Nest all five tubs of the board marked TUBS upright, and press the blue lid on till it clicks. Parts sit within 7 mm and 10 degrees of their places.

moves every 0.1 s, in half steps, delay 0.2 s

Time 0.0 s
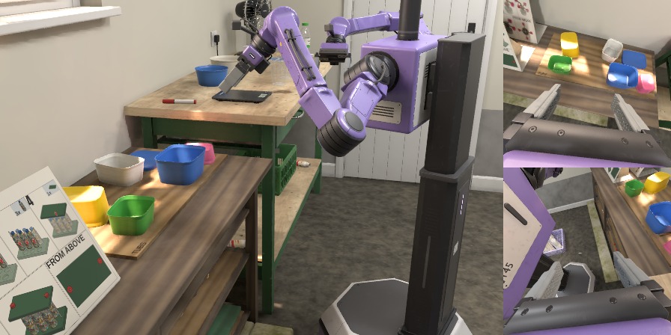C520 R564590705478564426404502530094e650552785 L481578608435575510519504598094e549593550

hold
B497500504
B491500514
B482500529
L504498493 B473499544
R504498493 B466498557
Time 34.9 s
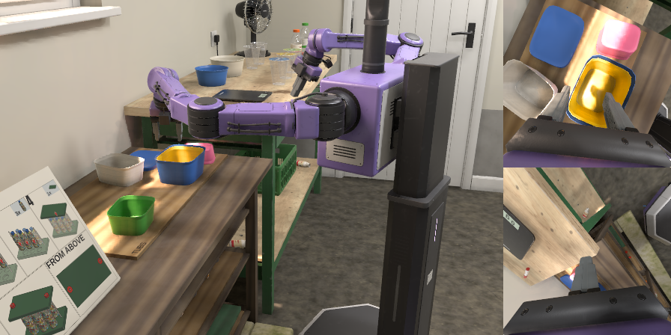C520 R536611727461591516563539432000e638571739 L427631668494593536600504505062e469590573

L393502486515422510500
L393516486520422512500
L396534486522424512497
R500500500 L406558488525428512500
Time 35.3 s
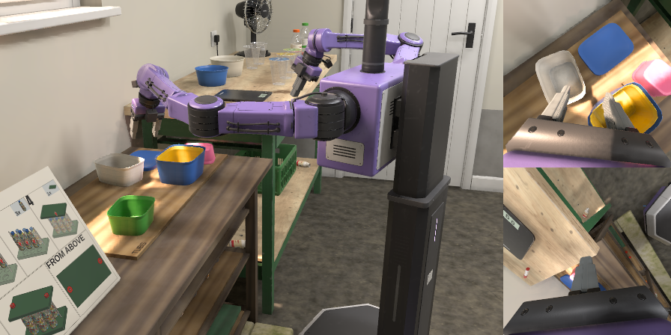C520 R536611727461591516563539432000e638571739 L408629665471590534585507553062e469590577

L420578488525438512500
L445580492518458510500
L469570494
L487542498
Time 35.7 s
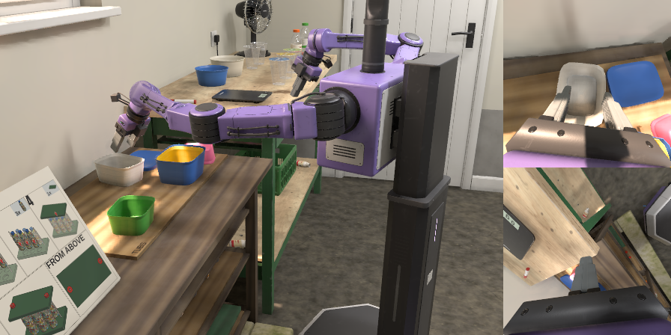C520 R536611727461591516563539432000e638571739 L391640663452582530554501584059e470595581

hold
L500504500
hold
hold
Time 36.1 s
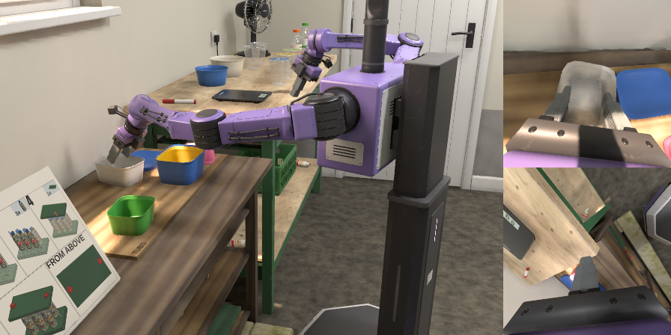C520 R536611727461591516563539432000e638571739 L388647663449581529550500587059e471600582

L500524500
L500544500
L501554501
L500544500
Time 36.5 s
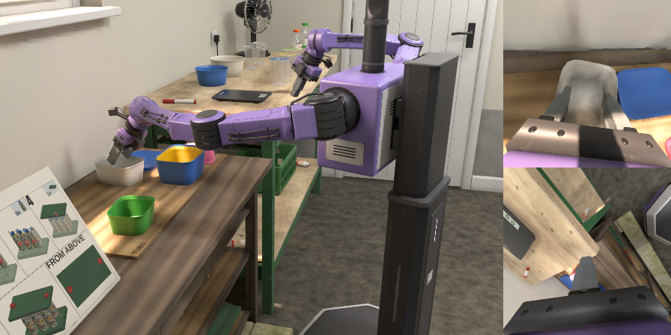C520 R536611727461591516563539432000e638571739 L388650662449581529550500587059e471600582

L500530500
L500514500500500500525
L500502500
hold
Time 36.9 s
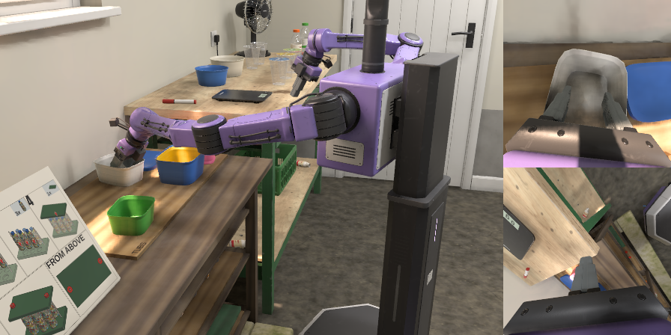C520 R536611727461591516563539432000e638571739 L388657662449581529550500587059e471604584

L500496500
L500492500
L500476500500504500500
L503454500500512500500
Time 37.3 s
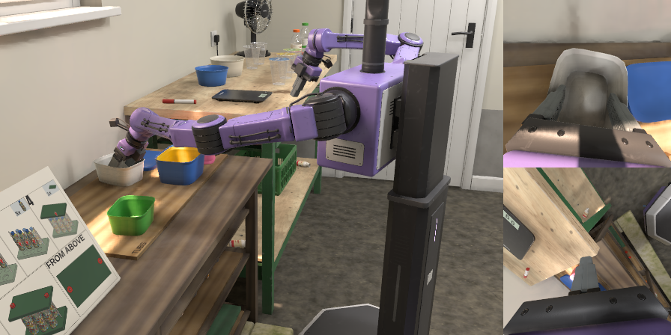C520 R536611727461591516563539432000e638571739 L388657663449581529550500587077e471604584

L508422500500528500500
L520400503500546500500e492474463
L541394505500564500500e494472450
L568404510500574500500
